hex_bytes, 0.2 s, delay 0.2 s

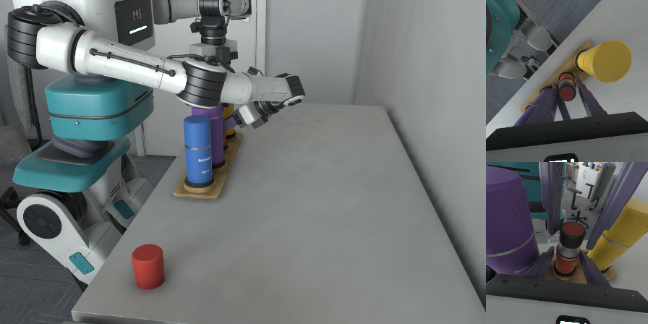R -80 427 1110, -76 54 36, 43 0 90, 65. L -75 353 1108, 0 100 0, 70 0 71, 59. Base. Camera 501, 0 43 90, 100 0 0

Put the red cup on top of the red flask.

7E78057198037C18027FF80A8097368007FF7E68A5800800800
